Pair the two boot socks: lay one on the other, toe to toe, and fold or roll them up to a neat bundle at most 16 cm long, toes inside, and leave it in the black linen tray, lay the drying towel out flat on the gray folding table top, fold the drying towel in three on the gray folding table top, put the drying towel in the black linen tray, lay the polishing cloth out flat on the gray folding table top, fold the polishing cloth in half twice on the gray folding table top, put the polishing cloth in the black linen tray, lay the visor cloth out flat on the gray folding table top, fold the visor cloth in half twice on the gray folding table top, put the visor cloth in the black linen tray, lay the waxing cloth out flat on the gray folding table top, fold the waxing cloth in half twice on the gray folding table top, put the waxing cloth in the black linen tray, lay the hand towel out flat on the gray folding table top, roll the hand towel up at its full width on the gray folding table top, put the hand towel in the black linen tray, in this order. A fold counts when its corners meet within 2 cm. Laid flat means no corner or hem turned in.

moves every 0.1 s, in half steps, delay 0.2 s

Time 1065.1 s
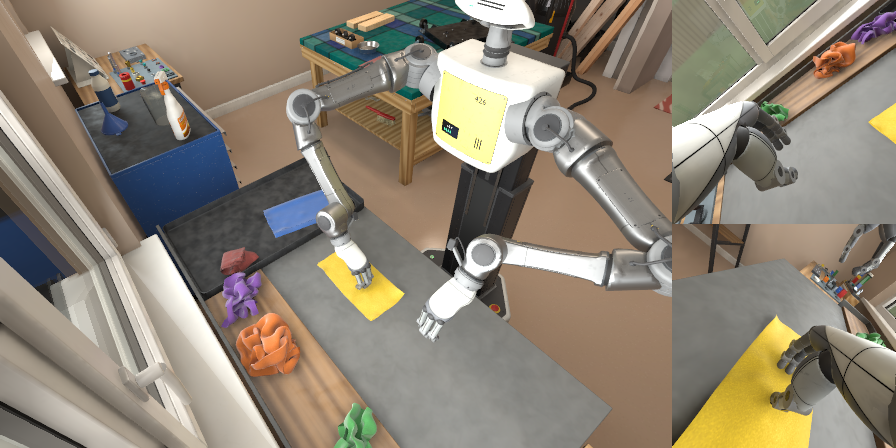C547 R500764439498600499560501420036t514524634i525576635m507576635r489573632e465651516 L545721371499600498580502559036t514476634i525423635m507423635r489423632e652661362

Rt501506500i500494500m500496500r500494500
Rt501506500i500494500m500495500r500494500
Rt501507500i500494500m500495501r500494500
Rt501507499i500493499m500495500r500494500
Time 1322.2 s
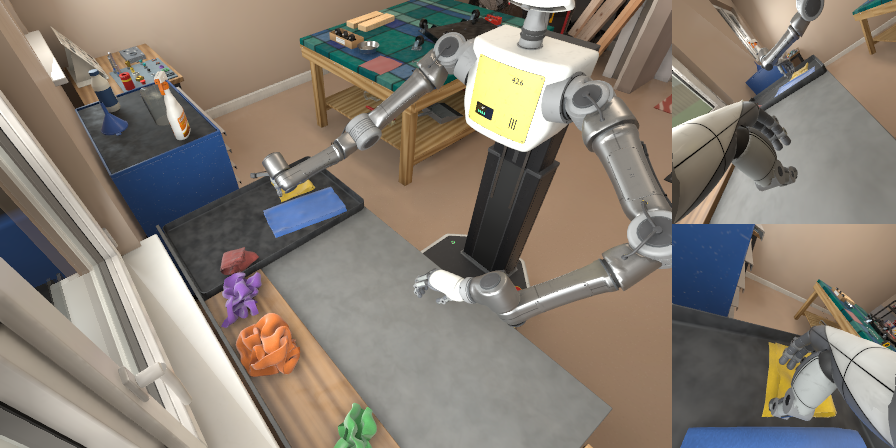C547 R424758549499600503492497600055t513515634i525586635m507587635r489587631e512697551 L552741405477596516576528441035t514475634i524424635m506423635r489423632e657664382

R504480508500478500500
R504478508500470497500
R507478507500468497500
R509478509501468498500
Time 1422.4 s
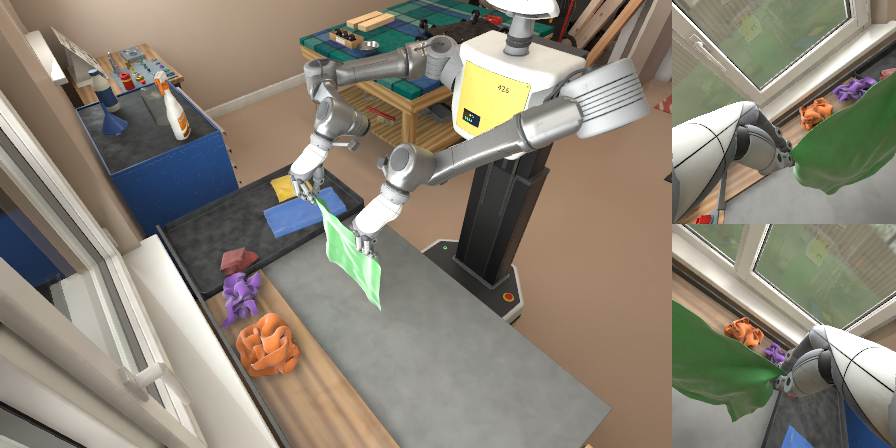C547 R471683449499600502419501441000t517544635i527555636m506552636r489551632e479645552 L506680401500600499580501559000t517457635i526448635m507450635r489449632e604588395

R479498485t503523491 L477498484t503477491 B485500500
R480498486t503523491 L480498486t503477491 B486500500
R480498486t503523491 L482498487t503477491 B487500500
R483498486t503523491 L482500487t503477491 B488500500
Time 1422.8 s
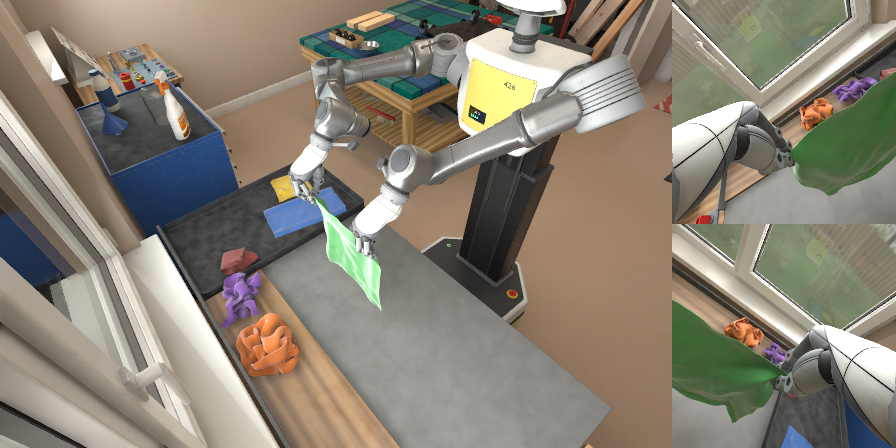C547 R471683449499600502419501441000t517544635i527555636m506552636r489551632e485645553 L505680400500600498580501559000t517457635i526448635m507450635r489449632e606589400

R485498490t503523491 L484498489t503477491 B489500500
R487498491t503523491 L487498491t503477491 B490500500
R489498492t503523491 L490496493t503477491 B492500500
R492496494t503523491 L493496495t503477491 B494500500
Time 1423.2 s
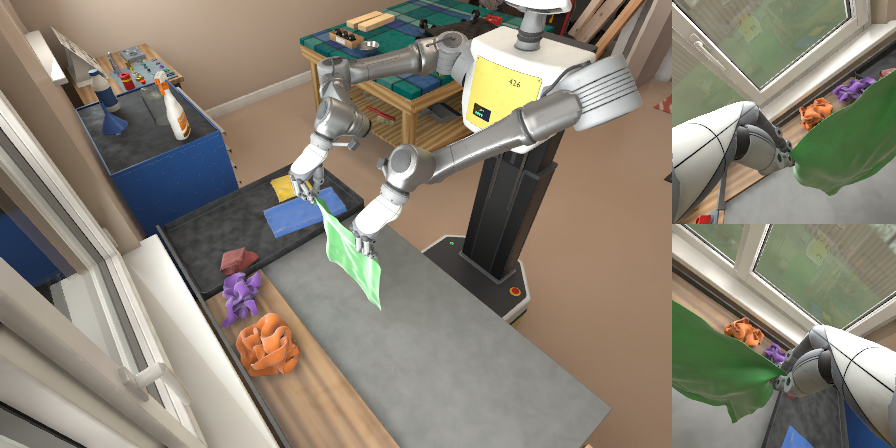C547 R471683448499600502419501441000t517544635i527555636m506552636r489551632e490645553 L505680400500600498580501559000t517457635i526448635m507450635r489449632e607591404

R495498497t503523491 L493498495t503477491 B495500500
R497498498t503523491 L497500498t503477491
Rt503523491 Lt503477491 B499500500
Rt503523491 L503498500t503477491
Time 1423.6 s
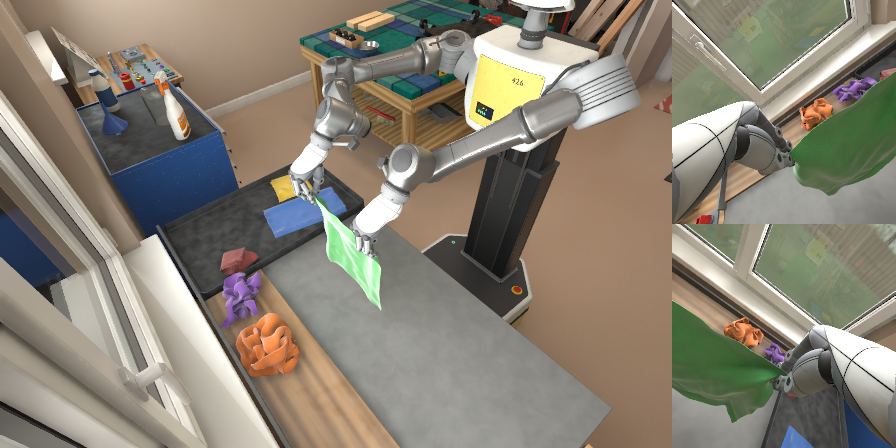C547 R471683449499600502419501441000t517544635i527555636m506552636r489551632e493645553 L506680401499600498580501559000t517457635i526448635m507450635r489449632e608591406

Rt503523491 Lt503477491
Rt503523491 Lt503477491
Rt503523491 Lt503477491
Rt503523491 Lt503477491
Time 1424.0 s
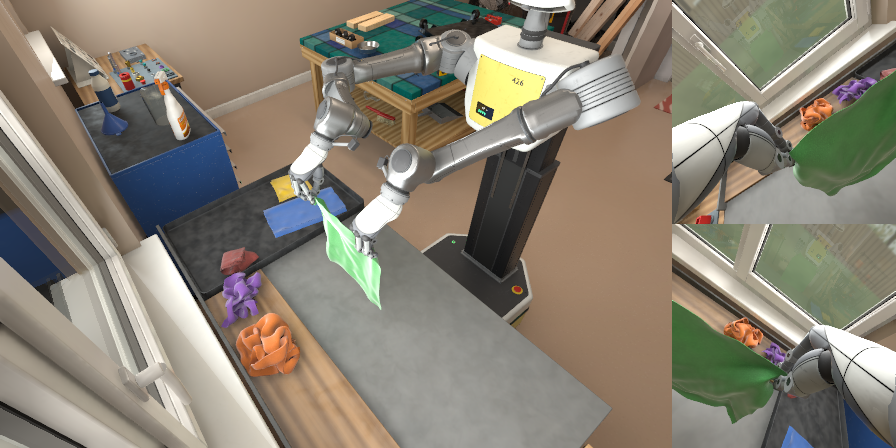C547 R470683449499600502419500441000t517544635i527555636m506552636r489551632e493645553 L506680400499600498580502560000t517457635i526448635m507450635r489449632e608592406

Rt503523491 Lt503477491
Rt503523491 Lt503477491
Rt503523491 Lt503477491
Rt503523491 Lt503477491
Rt503523491 Lt503477491
R498498499t503523491 L500498500t503477491
R490500493t503523491 L491500491t503477491
R480502483t503523491 L480504483t503477491
R467508477t503523491 L470508474t503477491
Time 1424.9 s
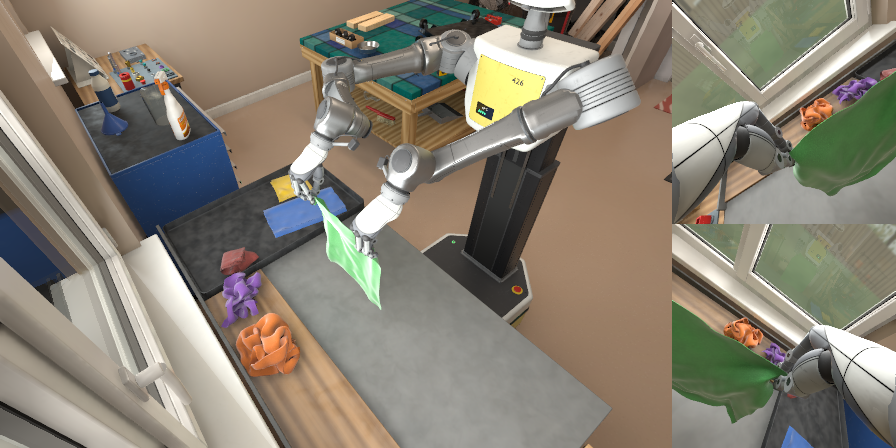C547 R470683448499600502419500441000t517544635i527555636m506552636r489551632e493645553 L505680400499600498580502559000t517457635i526448635m507450635r489449632e608592406

R462512474t503523491 L463512469t503477491
R464518472t503523491 L463516469t503477491
R467520474t503523491 L465518473t503477491e460536511
R468524475t503523491 L467520477t503477491
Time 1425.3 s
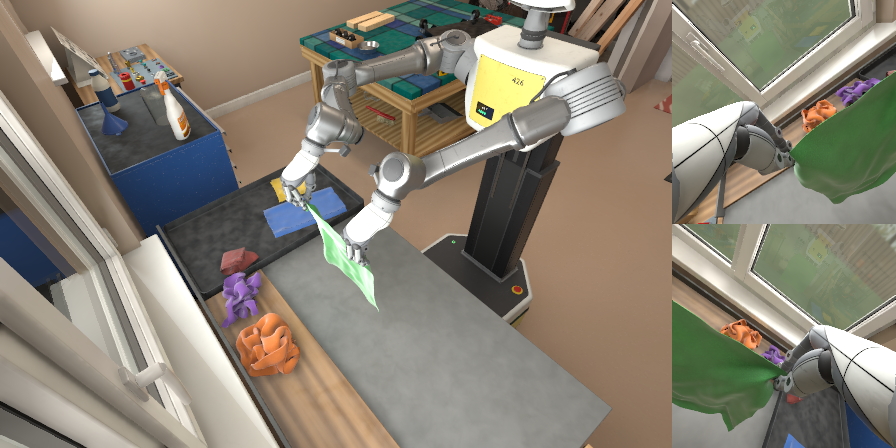C547 R464685444499600502419501441000t517544635i527555636m506552636r489551632e494645548 L499682395500600499580501560000t517457635i526448635m507450635r489449632e603596407

R468528475t503523491 L469524478t503477491
R467536477t503523491 L469536478t503477491
R472542480t503523491 L472542480t503477491
R485542487t503523491 L484544489t503477491
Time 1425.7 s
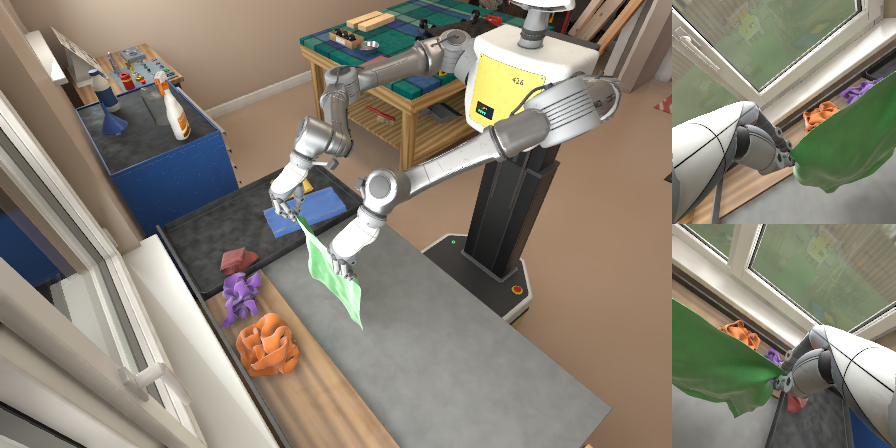C547 R457690438500600502419501441000t517544635i527555636m506552636r489551632e496647540 L492687389500600499580501560000t517457635i526448635m507450635r489449632e596603409

R500540500t503523491 L500540497t503477491e482534505
R520536517t503523491 L520536514t503477491
R535532527t503523491 L534532524t503477491e514520480
R541530532499500502500t503523491e491520533 L544530528499498502500t503477491
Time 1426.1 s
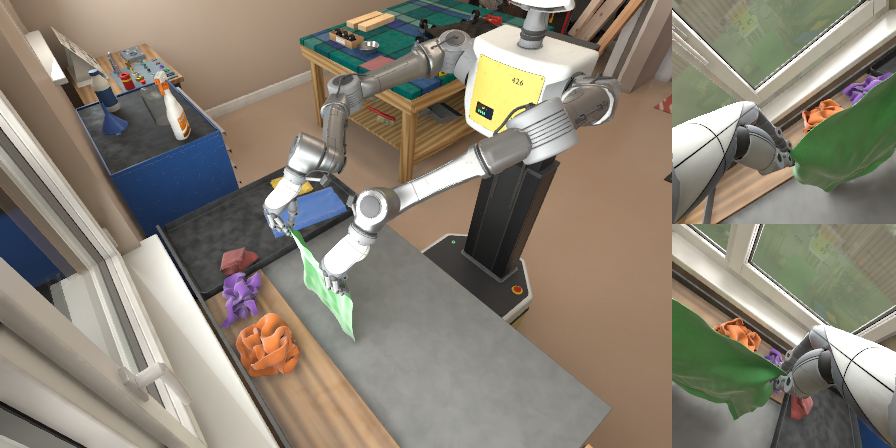C547 R452699434499600503419501441000t517544635i527555636m506552636r489551632e498652536 L487696386500600499580501559000t517457635i526448635m507450635r489449632e592611409

R541526532t503523491 L545528529t503477491
R540520530499500502500t503523491 L544524528498500503500t503477491
R539518532498500503500t503523491 L543520530t503477491
R541518532498498503500t503523491 L544518531499500504500t503477491
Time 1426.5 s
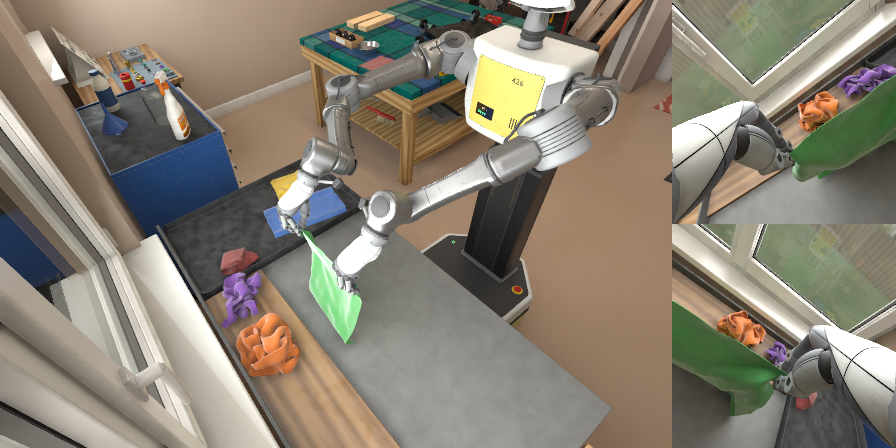C547 R460706440498600502419499441000t517544635i527555636m506552636r489551632e496656545 L495703391499600498580502560000t517457635i526448635m507450635r489449632e597612405

R545516534498500503500t503523491 L546514532499500504500t503477491
R547510533498500503500t503523491 L547514533498500503500t503477491
R544506531t503523491 L544510531498500503500t503477491
R538504526499500502500t503523491 L536504525t503477491
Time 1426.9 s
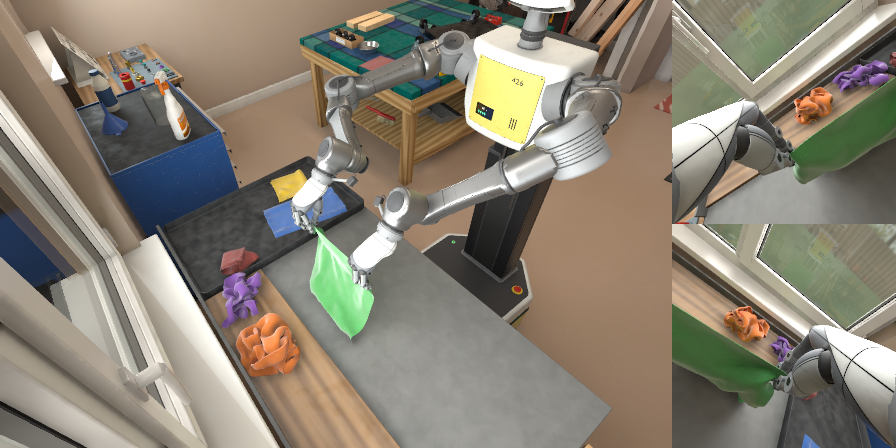C547 R468710447495600499419495441000t517544635i527555636m506552636r489551632e495661554 L503707398495600496580506560000t517457635i526448635m507450635r489449632e603614399

R525502517t503523491 L526500518499500502500t503477491
R513502509t503523491 Lt503477491
Rt503523491 L505500503t503477491
Rt503523491 L502500501501500498500t503477491
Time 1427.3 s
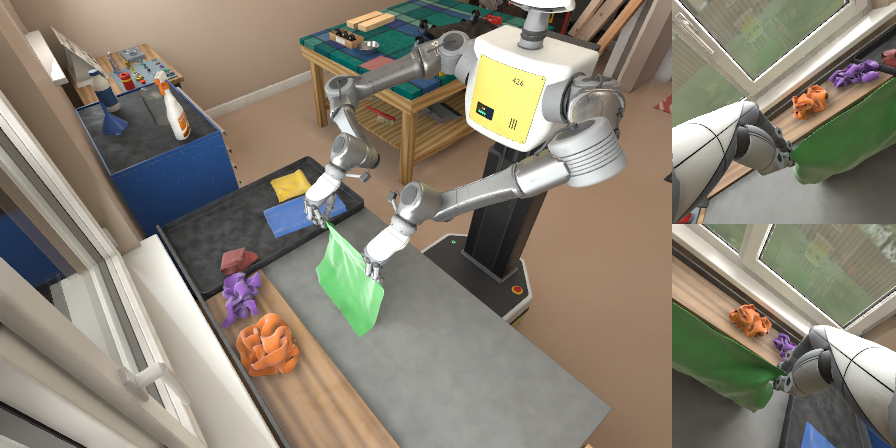C547 R475711452493600498420493441000t517544635i527555636m506552636r489551632e495664560 L511708403493600494580509560000t517457635i526448635m507450635r489449632e608615396

Rt503523491 Lt503477491
Rt503523491 Lt503477491
Rt503523491 Lt503477491
Rt503523491 Lt503477491
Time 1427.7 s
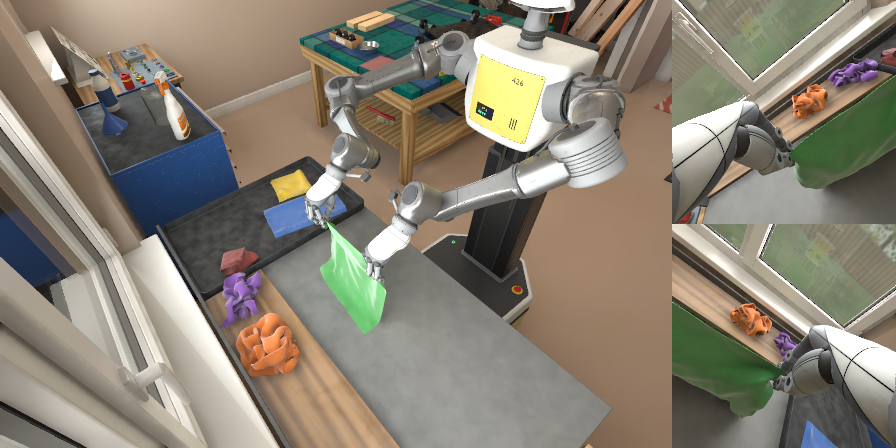C547 R476711452493600498420493441000t517544635i527555636m506552636r489551632e495664560 L511708403494600494580509560000t517457635i526448635m507450635r489449632e608615396

Rt503523491 Lt503477491
Rt503523491 Lt503477491
Rt503523491 Lt503477491
R503498502t503523491 L503498502t503477491
R510506507499500502500t503523491e502500501 L508506506499500502500t503477491
R518516513498500503500t503523491 L516514511498500503500t503477491
R529526518497500505500t503523491 L528526520497500505500t503477491
R534534524497500505500t503523491 L536534522495500507500t503477491e508534489
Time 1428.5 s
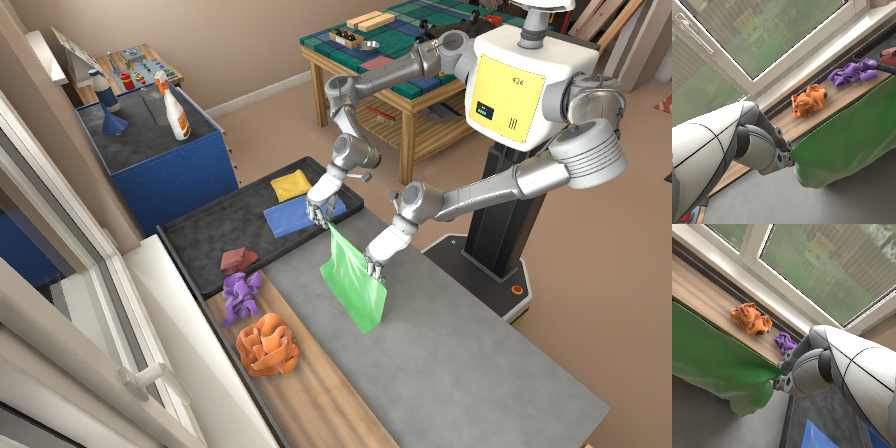C547 R477712453493600498420493441000t517544635i527555636m506552636r489551632e495664560 L512709404493600494580509560000t517457635i526448635m507450635r489449632e608616395

R538536526495500507500t503523491 L539536525495500507500t503477491
R536536528495500507500t503523491 L539538528495500507500t503477491
R536536525495500507500t503523491 L538536529495500507500t503477491
R536538525495500507500t503523491 L538536526495500507500t503477491
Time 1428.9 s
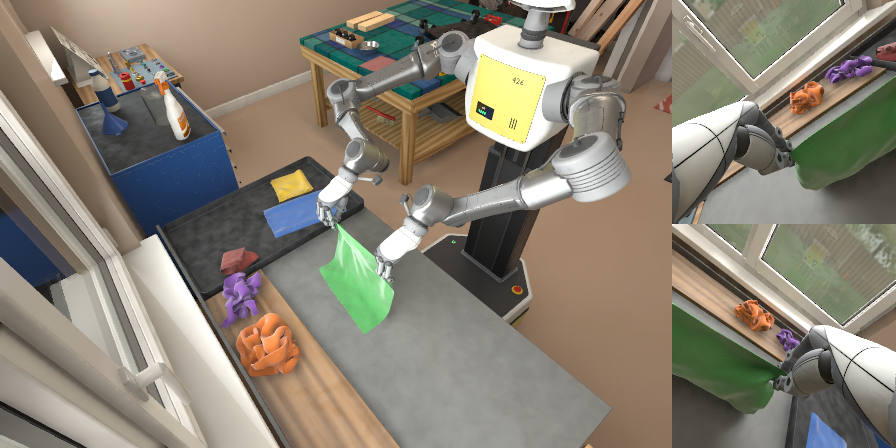C547 R483719458488599494420487441000t517544635i527555636m506552636r489551632e496670565 L519716409489599490579515559000t517457635i526448635m507450635r489449632e611622393

R536536525495500507500t503523491e511530520 L538536526495500507500t503477491e502538494
R536534525495500507500t503523491 L535538527495500507500t503477491
R536536525495500507500t503523491 L534538529495500507500t503477491
R539538525495498507500t503523491 L538540529497500505500t503477491
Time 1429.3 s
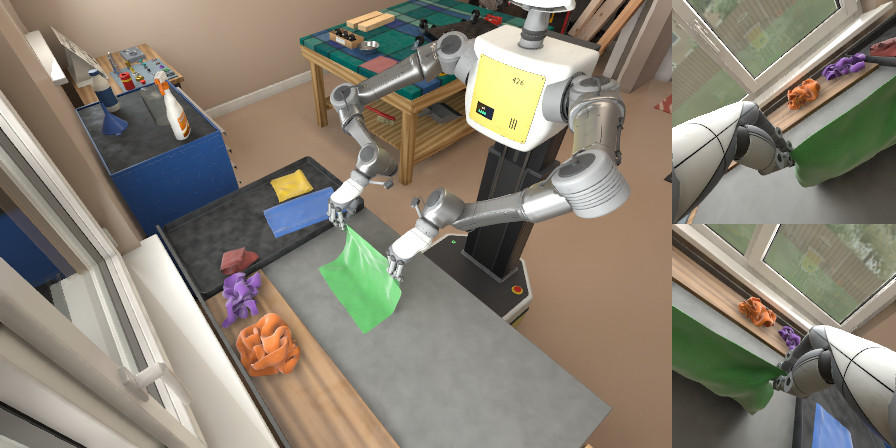C547 R490727463483598491421481442000t517544635i527555636m506552636r489551632e499678571 L526724414483598486578521559000t517457635i526448635m507450635r489449632e613630390

R540538526495500507500t503523491e512522511 L538538526495500507500t503477491e500544500
R539538528495500507500t503523491e519534518 L538536526495500507500t503477491
R536536525495500507500t503523491 L536536525495500507500t503477491
R536538525495500507500t503523491 L536538525495500507500t503477491
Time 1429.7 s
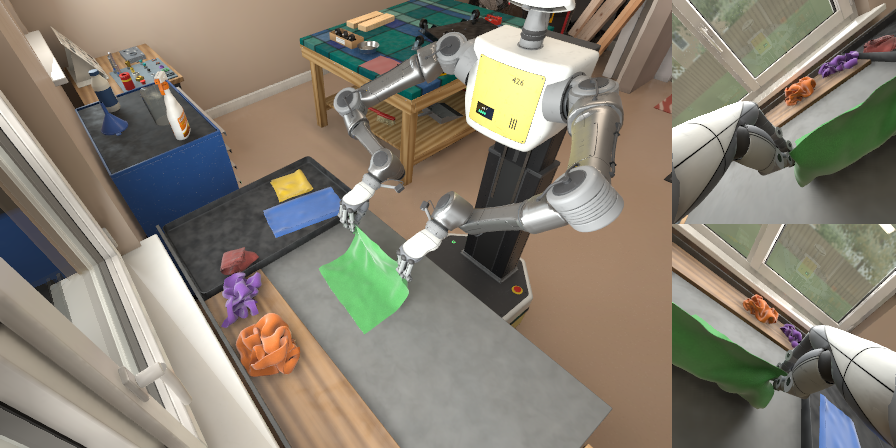C547 R498735468478597487422475443000t517544635i526555636m506552636r489551632e502684575 L533732420479596483577527558000t517457635i526449635m507450635r489449632e613639390

R536538525494500508500t503523491 L537540524494500508500t503477491
R536540528494500508500t503523491 L539540525494500508500t503477491
R536538528495500507500t503523491e523530519 L539538525494500508500t503477491e520572502
R538540526495500507500t503523491 L536538525494500508500t503477491
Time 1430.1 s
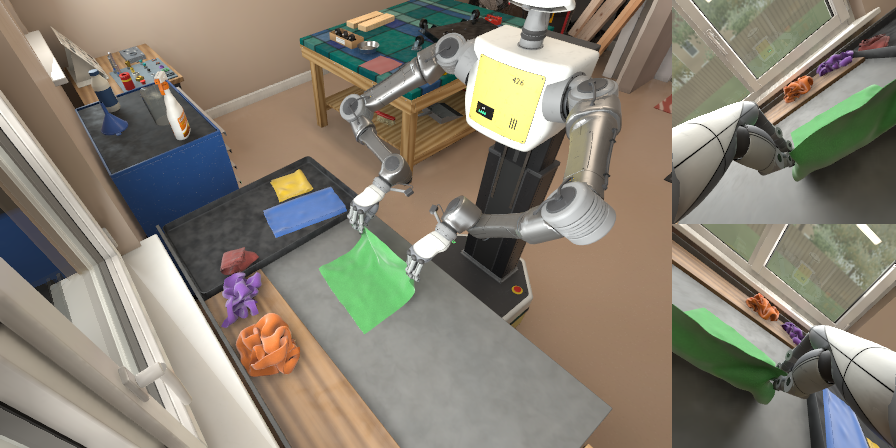C547 R505743473473595483423469444000t517544635i526555636m506552635r489551632e507693580 L541741425474594480575533557000t517457635i526449635m507450635r489449632e614650390

R536540525494500508500t503523491 L536538525494500508500t503477491
R536540525494500508500t503523491 L538538526494500508500t503477491
R536538525495500507500t503523491e524526514 L537536528494500508500t503477491e516562511
R537536524495500507500t503523491 L536536528495500507500t503477491e527568514
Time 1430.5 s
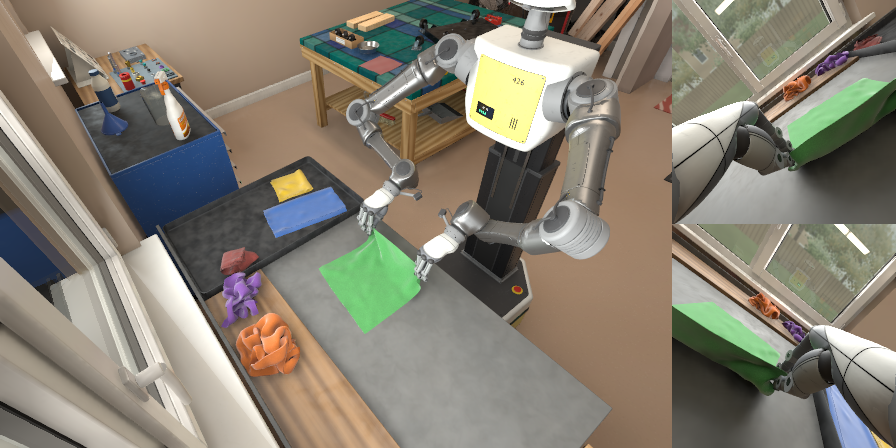C547 R512752479468593480425462445000t517544635i526555636m506552635r489551632e513700585 L548749431469592476574540555000t517457635i526449635m507450635r489449632e617664391

R539536525494500508500t503523491 L538536526495500507500t503477491
R538534526494498508500t503523491 L538534526494500508500t503477491e527564517
R532526525495500507500t503523491 L532528525494500508500t503477491e528558515
R523518519498500503500t503523491 L523520519t503477491
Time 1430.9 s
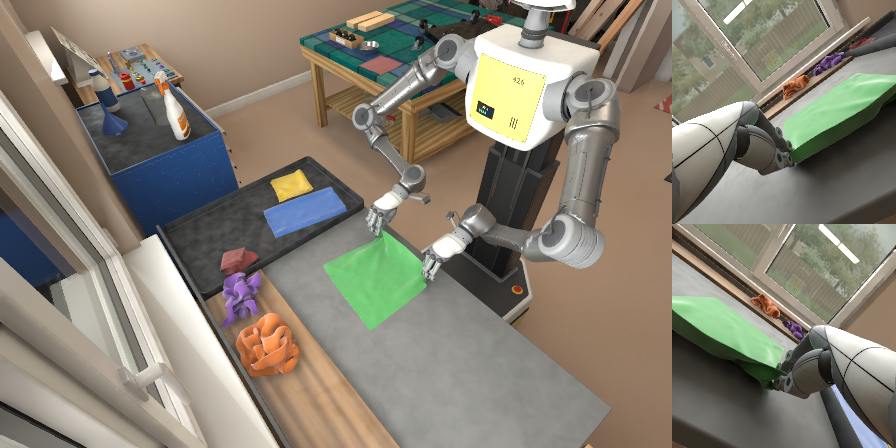C547 R519760484463590476428456447000t517543635i526554636m506552635r489551632e518706589 L555756436464589472571545553000t517457635i526449635m507450635r489449632e622677394

R513508509499500502500t503523491 L513510509t503477491
Rt503523491 Lt503477491
Rt503523491 Lt503477491
Rt503523491 Lt503477491
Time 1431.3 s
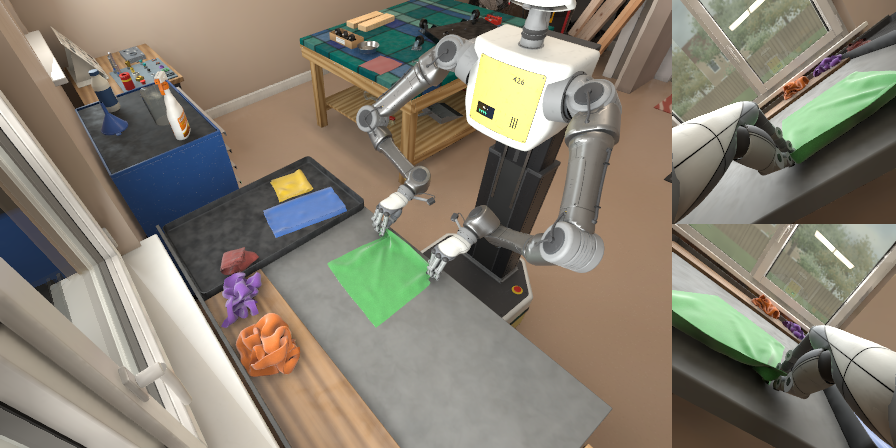C547 R523763487461588474429453447000t517543635i526554636m506552635r489551632e522709591 L559760439462588471570548553000t517457635i526449635m507450635r489449632e626686397

Rt503523491 Lt503477491
Rt503523491 L502500501499500502500t503477491
R500500500t503523491 Lt503477491
Rt503523491 Lt503477491
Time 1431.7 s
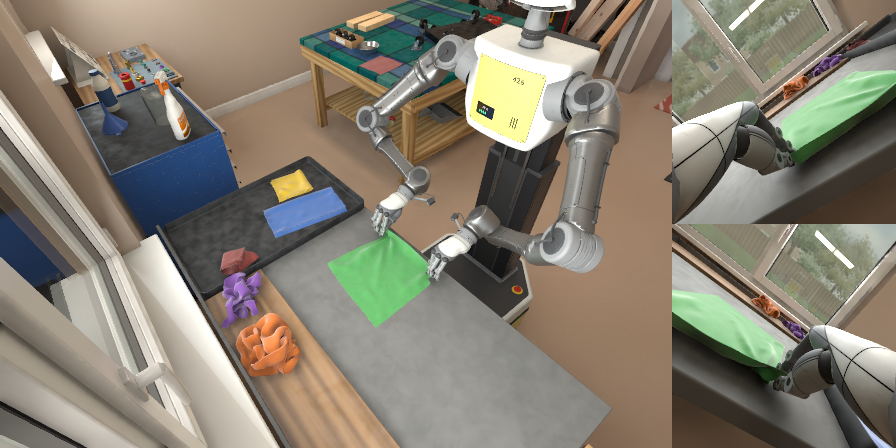C547 R523763487461589475429454447000t517543635i526554636m506552635r489551632e522709591 L559760439462588471570548553000t517457635i526449635m507450635r489449632e626686397

Rt503523491 Lt503477491
Rt503523491 Lt503477491
Rt503523491 Lt503477491
Rt503523491 Lt503477491
R502498501t502519492i496491496m500496497r500502500 L504498501t502481492i497508496m499502498r500497500
R505498503t500504497i499504500m500509500r500508500 L506498502t500496497i500492502m500490501r500492500
R509498509t497486499i501517501m500524502r500521502 L509500504t497514499i500480501m500476501r500479502
R514498515t497481499i501524500m500525501r500524501 L514498505t497520499i501475502m500473501r500476501
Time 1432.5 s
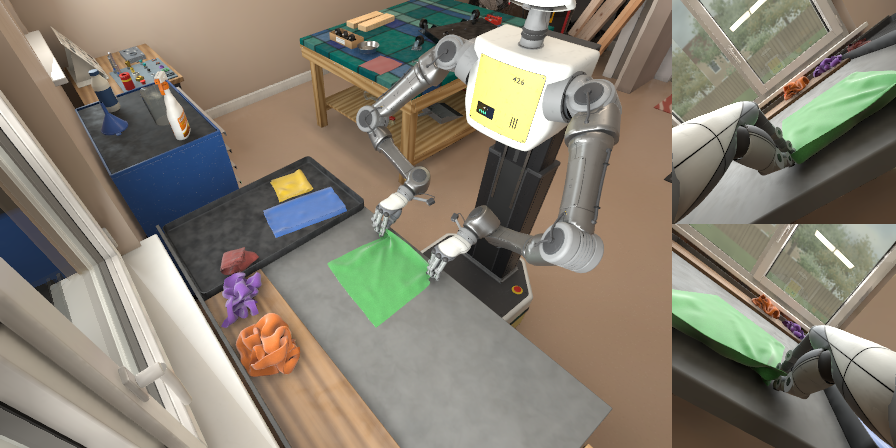C547 R523763487461589475429454447000t517543635i526554636m507552635r489552632e522709591 L559760439461587470570549552000t517457635i526449635m507450635r489448632e626686397

R517498517t497479500i500522498m500518500r500516500 L515496506t497521500i500477498m500480500r500484500e514508498
R517498517i499512498r500508498 L514496508i499488498m500491499r500491498
R517500517t498489501r500504499e500498507 L516498509t498510501i499496499m500498500r500496499e523514499
R517500517t498490501 L514498508t498509501e527516500
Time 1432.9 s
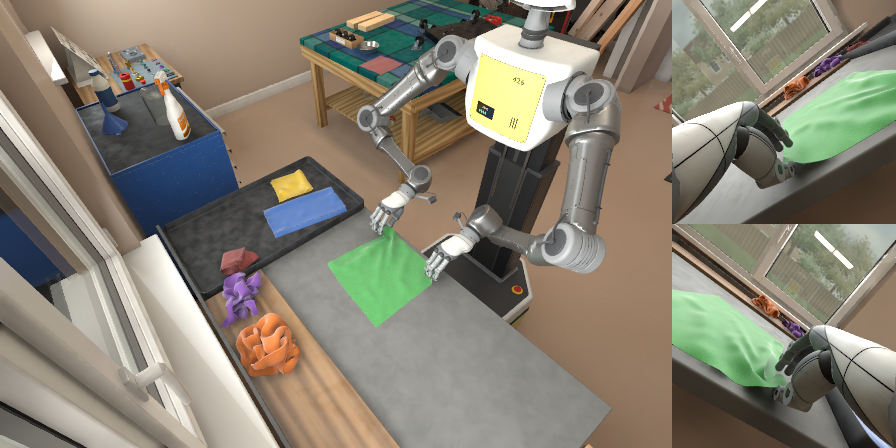C547 R525763489461588474429453448029t515530633i526575636m507576636r489575633e523710593 L562760440461587470570549552030t515471633i526425636m506423636r489425633e628687397

R516498516t498490501 L515498506t499508501
R514498515t498490501 L514498505500500500500t499508501
R512498514 L511496505501500498500
R509496511501500498500t499492501 L509492504
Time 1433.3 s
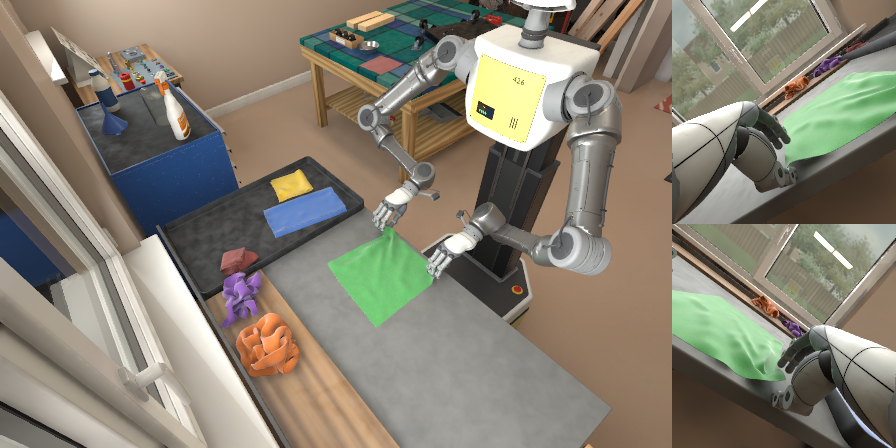C547 R528762492461588474429453448037t514525633i525579635m507579636r489579632e524710595 L564759442461587470570549552038t514476633i525421635m506421636r489421631e632690397

R508490510502500497500t500502500 L509488501501500498500
R508486510t501505500 L509486501501500498500t500501500
R507482507501500498500t501506500 L509482501502500497500t501496500
R507480507502500497500 L509480501t501495500
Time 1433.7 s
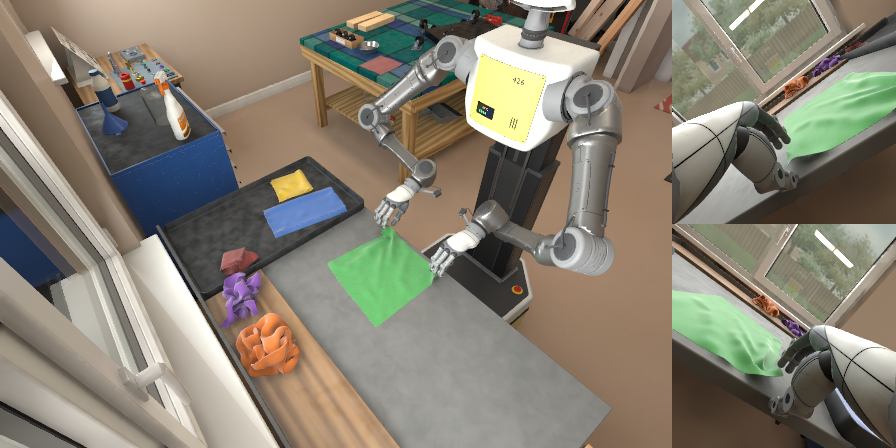C547 R530761495462589475428455447046t513517634i525579635m507579636r489579632e524710597 L567758442463588471571547553045t513482634i525421635m506421636r489421631e633689396

R504478508 L507480500501500498500
R505476506502500497500 L506478502502500497500
R504474505e490490498 L505476503
R504472505501500498500 L506474502501500498500
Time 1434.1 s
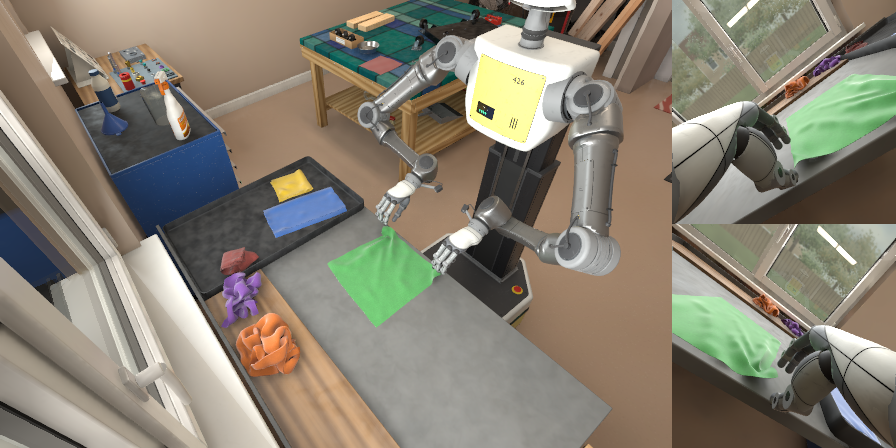C547 R531757496464590476427457446040t514522634i525579635m507579636r489579632e524709599 L568754442464589472571545553041t514478634i525421635m506421636r489421631e634687395

R502474504501500498500 L504478501501500498500
R500480503501500498500 L503482500501500498500e496482492
R500488503 L500486500501500498500
R500494503 L500492500
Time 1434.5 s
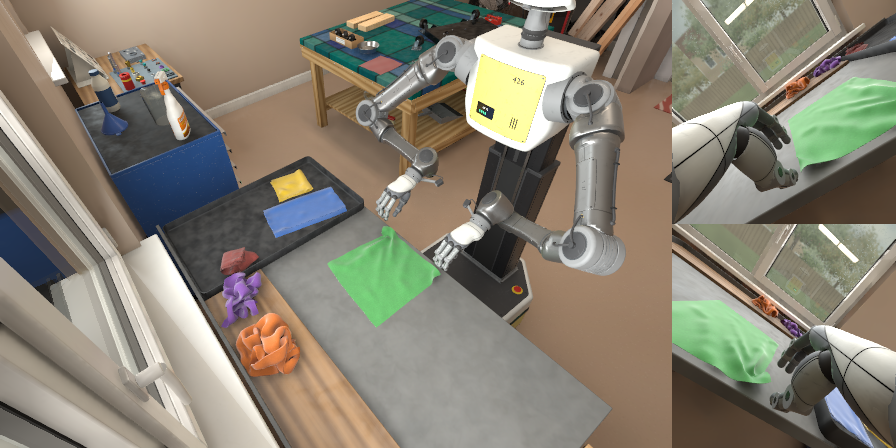C547 R532752497466591477427459446040t514523634i525579635m507579636r489579632e522707599 L569749443466590474572543554040t514478634i525421635m506421636r489421631e635685393

hold
hold
hold
R494498491505500496500 L494498498503500495500
R487498481510500490500 L485498494507500490500
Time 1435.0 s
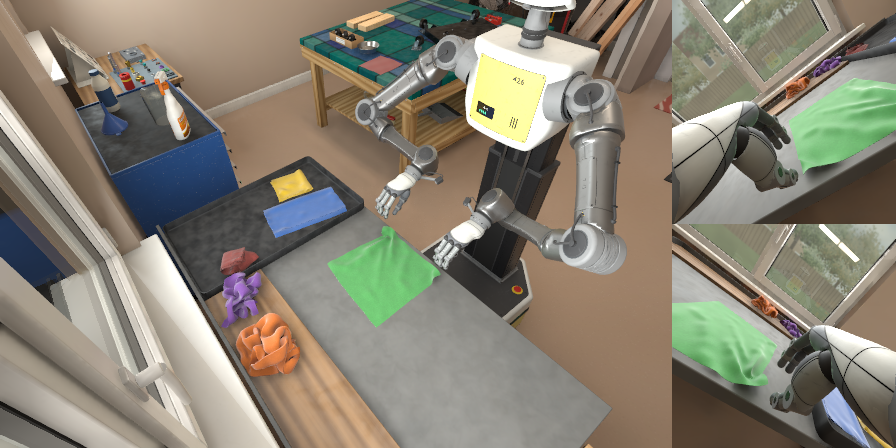C547 R531751498466591478426459446040t514523634i525579635m507579636r489579632e522706599 L569748442467591474573542554040t514478634i525421635m506421636r489421631e635683392

R479498471513500482500 L475502490511500484500
R475498466515500479500e467480460 L469504488515500479500
R475496463516500477500 L468504487517500475500
R476498461516500477500 L468506487519500477500e479452488
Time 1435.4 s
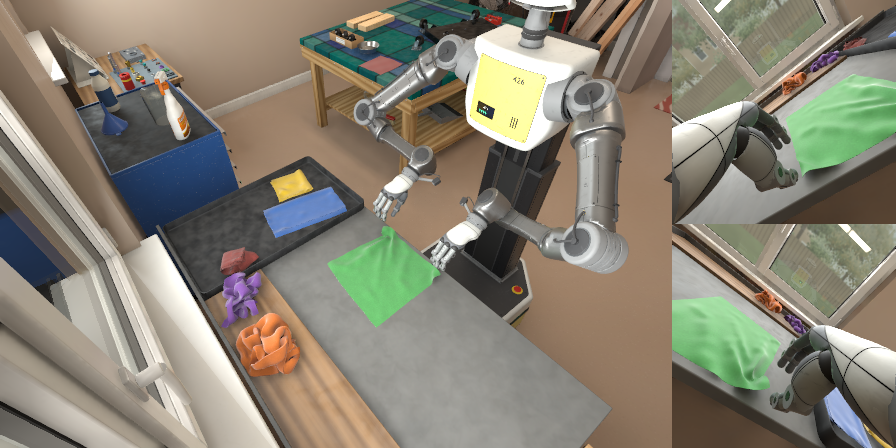C547 R529751494473595483424468444040t514523634i525579635m507579636r489579632e519705595 L566748441473594479575534556040t514478634i525421635m506421636r489421631e634680391

R479504463516500477500 L470510487518500478500
R481510467515500479500 L472512485515500479500
R487512474511500484500 L478512487511500484500
R489512480508500489500 L484508491508500489500
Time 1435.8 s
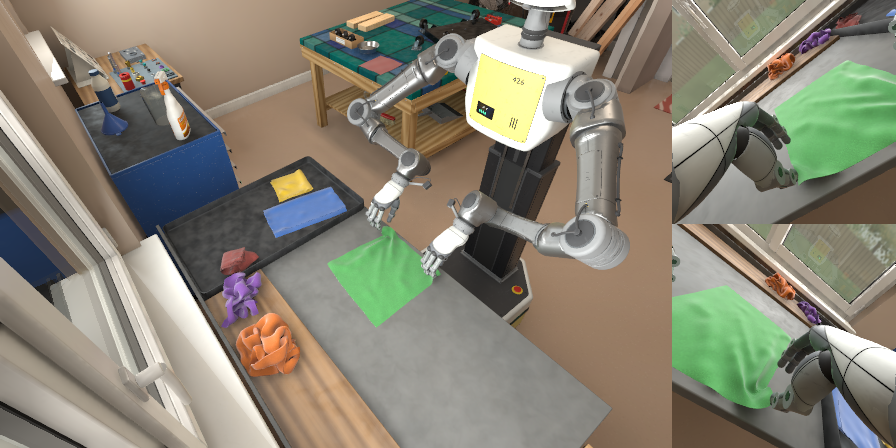C547 R525752487489599496420489441040t514523634i525579635m507579636r489579632e513700586 L559751438490599492579513559040t514478634i525421635m506421636r489421631e630671389

R494506491505500493500 L495506497505500493500
hold
hold
hold
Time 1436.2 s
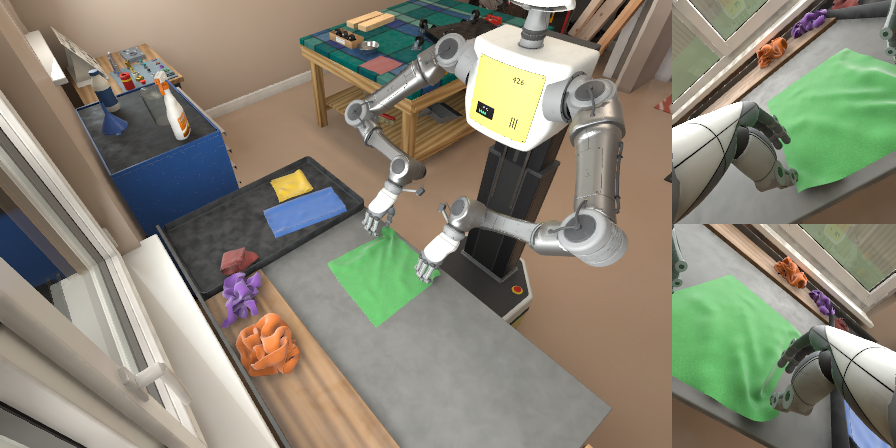C547 R523755482499600503420501441040t514523634i525579635m507579636r489579632e511699581 L556753436499600498580501560040t514478634i525421635m506421636r489421631e627668389

R500502503t500498500i500502501m500502500r500502500 L501502498t500501500i500498500m500498500r500498500
R500506503t499495500i500505501m500505500r500506500 L501504498
R502510504t499493500i500507501m500507500r500507500 L502508501
R502514504i500505500 L502510501
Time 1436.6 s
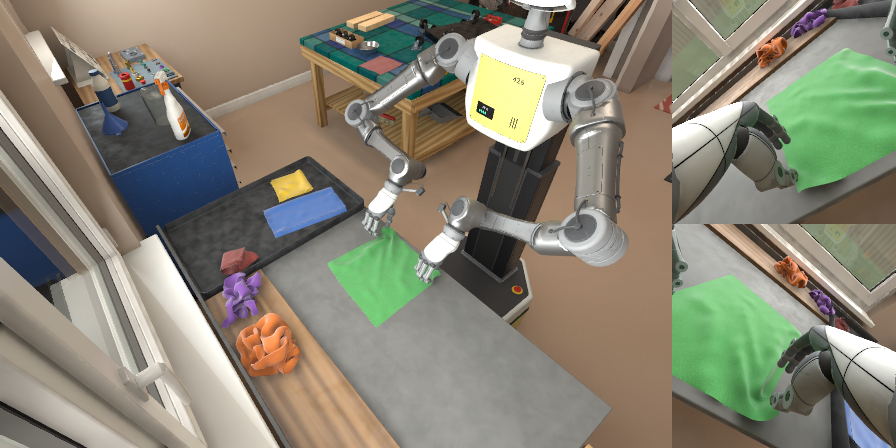C547 R523755483499600503420501441040t514522634i525579635m507579636r489579632e511699581 L556753436499600498580502560041t514478634i525421635m506421636r489421631e627668388

R502516504r500503500e500502500 L502512501
R503516502 L503512502e496504502
R503516502 L503514502
R504516505 L503512502
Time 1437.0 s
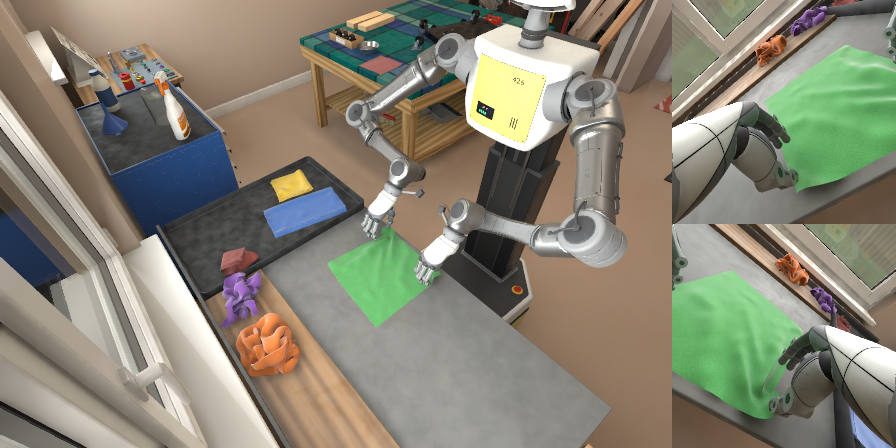C547 R523758483499600503420501441054t513516634i525586636m507586636r489586632e512700582 L556756436499600498580502560043t514479634i525419635m506419636r489419632e628670389

R504514505 L503512502
R505512503 L500510503
R505512503 L500508503
R505508503 L502506501
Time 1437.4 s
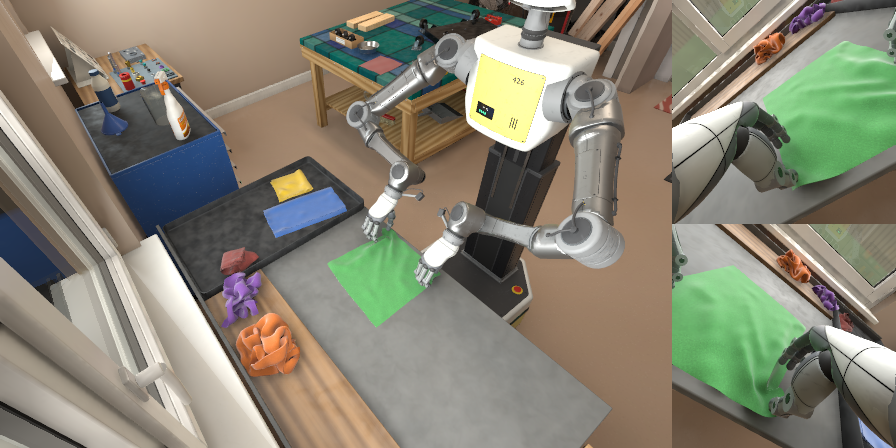C547 R523761484499600503420501441054t513516634i525586636m507586636r489587632e513701582 L556759436499600498580502560043t514479634i525419635m506419636r489419632e627671390

R503504502
L502500501
hold
hold
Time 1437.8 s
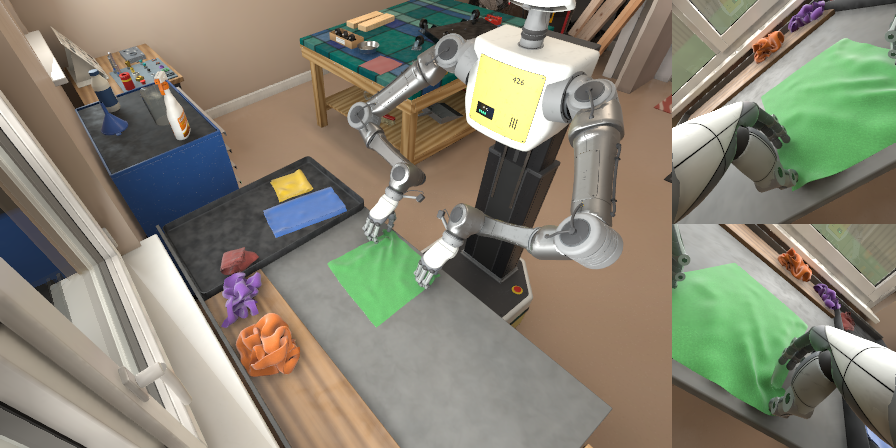C547 R524763484499600503420501441054t513516634i525586636m507586636r489587632e514702582 L556760436499600498580502560043t514479634i525419635m506419636r489419632e627672390

hold
R502500501 L502500501
L502502501
R502502501
L502500501
R502502501 L502500501
